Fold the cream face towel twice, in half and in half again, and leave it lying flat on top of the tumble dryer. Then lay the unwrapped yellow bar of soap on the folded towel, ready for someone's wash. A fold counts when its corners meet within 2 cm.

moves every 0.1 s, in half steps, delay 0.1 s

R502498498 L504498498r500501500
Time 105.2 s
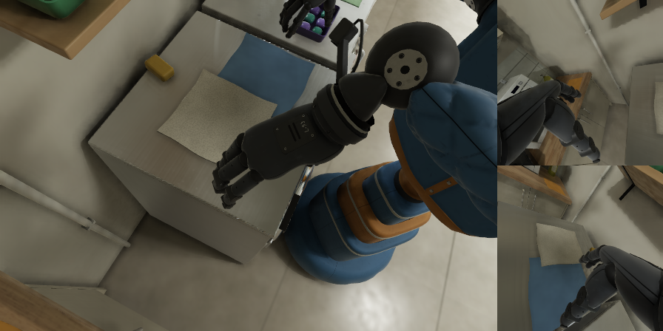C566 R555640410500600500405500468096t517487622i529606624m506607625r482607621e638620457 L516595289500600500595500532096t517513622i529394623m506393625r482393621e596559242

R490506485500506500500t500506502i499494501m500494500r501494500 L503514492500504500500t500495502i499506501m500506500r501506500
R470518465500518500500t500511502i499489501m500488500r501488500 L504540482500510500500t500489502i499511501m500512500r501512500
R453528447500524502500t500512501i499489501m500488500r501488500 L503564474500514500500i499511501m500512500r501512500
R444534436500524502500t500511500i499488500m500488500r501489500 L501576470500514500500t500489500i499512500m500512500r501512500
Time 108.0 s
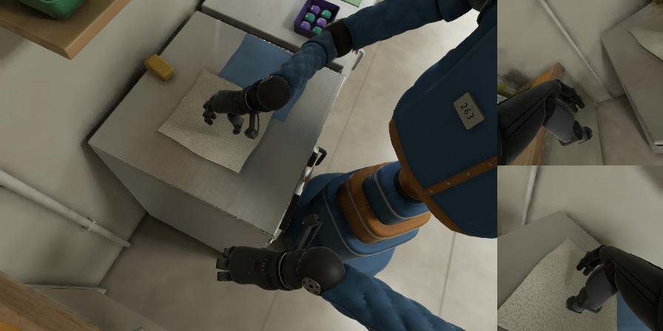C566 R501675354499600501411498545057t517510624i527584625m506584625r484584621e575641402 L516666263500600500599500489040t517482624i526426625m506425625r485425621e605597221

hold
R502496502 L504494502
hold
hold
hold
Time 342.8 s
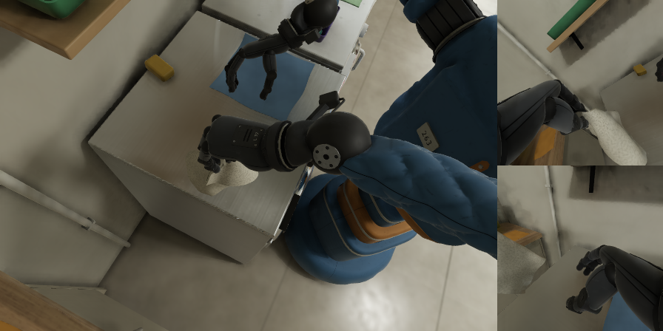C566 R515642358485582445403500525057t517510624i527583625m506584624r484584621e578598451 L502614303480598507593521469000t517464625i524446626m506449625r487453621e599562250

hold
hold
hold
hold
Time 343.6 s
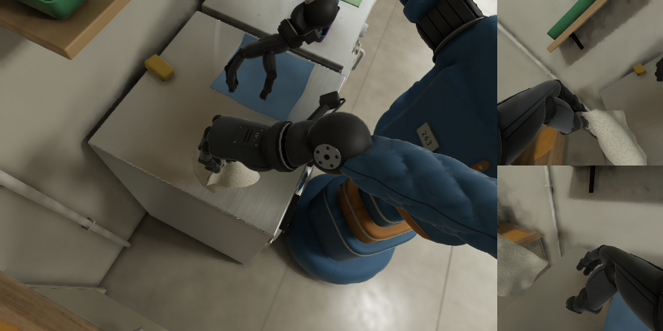C566 R515642358485582445403499525057t517510624i527583625m506584624r484584621e578598451 L502614303480598507593521469000t517464625i524446626m506449625r487453621e599562250

hold
hold
hold
hold
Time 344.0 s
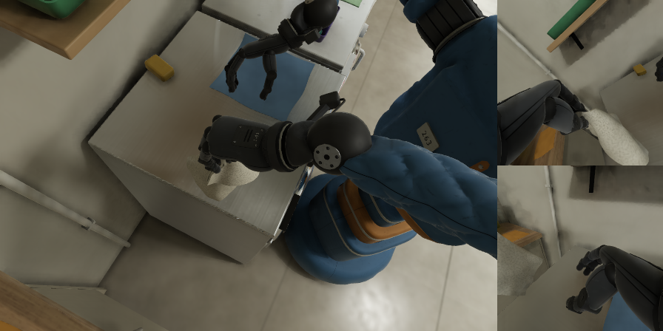C566 R515642358485582445403499525057t517510624i527583625m506584624r484584621e578598451 L502614303480598507593521469000t517464625i524446626m506449625r487453621e599562250

hold
hold
hold
hold
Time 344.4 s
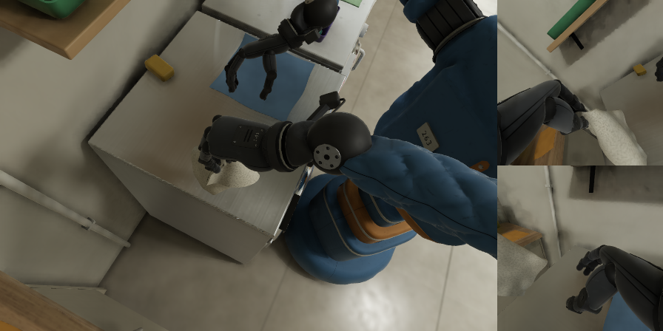C566 R515642358485582445403499525057t517510624i527583625m506584624r484584621e578598451 L502614303480598507593521469000t517464625i524446626m506449625r487453621e599562250

hold
hold
hold
hold
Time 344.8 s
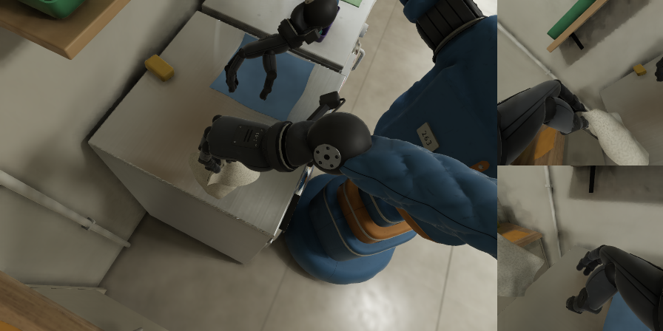C566 R515642358485582445403499525057t517510624i527583625m506584624r484584621e578598451 L502614303480598507593521469000t517464625i524446626m506449625r487453621e599562250

hold
hold
hold
hold
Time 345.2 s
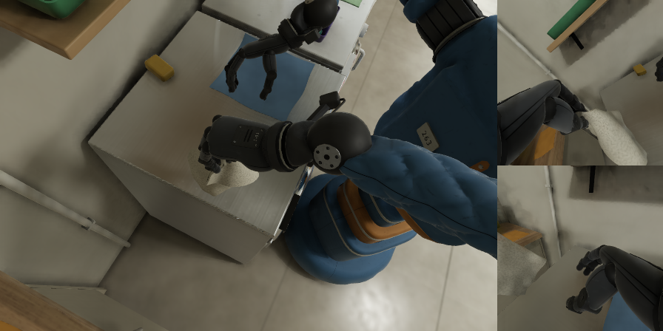C566 R515642358485582445403499525057t517510624i527583625m506584624r484584621e578598451 L502614303480598507593521469000t517464625i524446626m506449625r487453621e599562250

hold
hold
hold
hold
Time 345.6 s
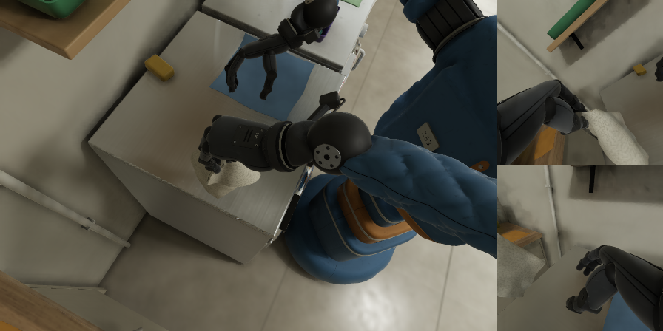C566 R515642358485582445403499525057t517510624i527583625m506584624r484584621e578598451 L502614303480598507593521469000t517464625i524446626m506449625r487453621e599562250

hold
hold
hold
hold
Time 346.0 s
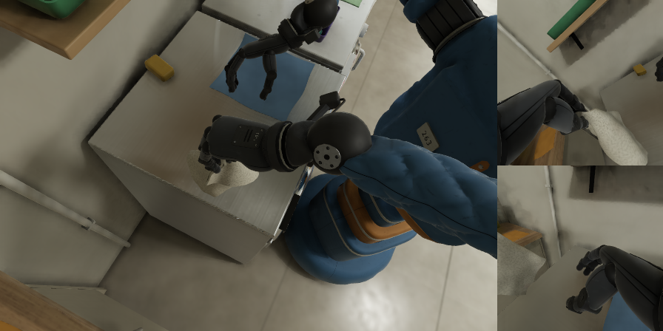C566 R515642358485582445403499525057t517510624i527583625m506584624r484584621e578598451 L502614303480598507593521469000t517464625i524446626m506449625r487453621e599562250

hold
hold
hold
hold
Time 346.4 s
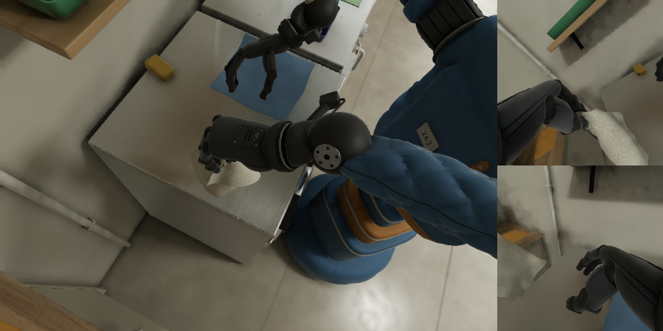C566 R515642358485582445403499525057t517510624i527583625m506584624r484584621e578598451 L502614303480598507593521469000t517464625i524446626m506449625r487453621e599562250

hold
hold
hold
hold
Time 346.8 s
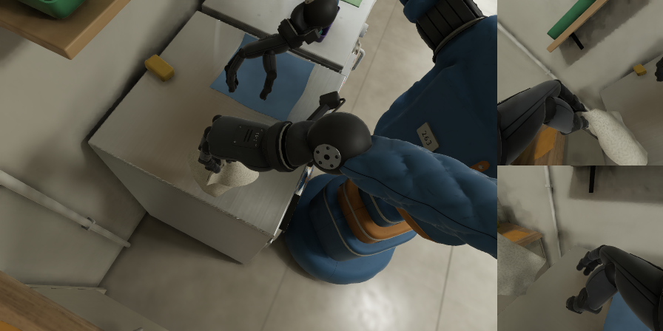C566 R515642358485582445403499525057t517510624i527583625m506584624r484584621e578598451 L502614303480598507593521469000t517464625i524446626m506449625r487453621e599562250

hold
hold
hold
hold
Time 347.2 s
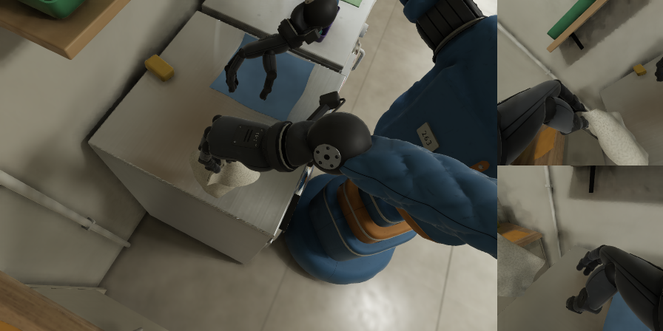C566 R515642358485582445403499525057t517510624i527583625m506584624r484584621e578598451 L502614303480598507593521469000t517464625i524446626m506449625r487453621e599562250

hold
hold
hold
hold
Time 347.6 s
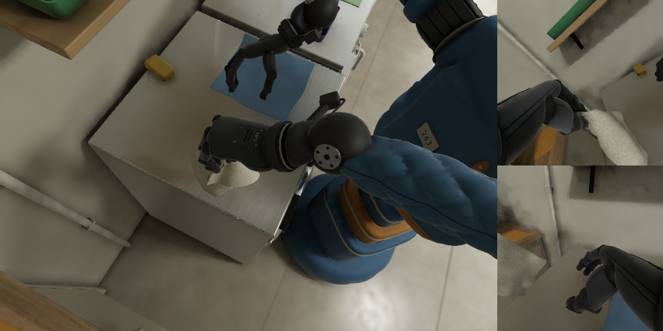C566 R515642358485582445403499525057t517510624i527583625m506584624r484584621e578598451 L502614303480598507593521469000t517464625i524446626m506449625r487453621e599562250

hold
hold
hold
hold
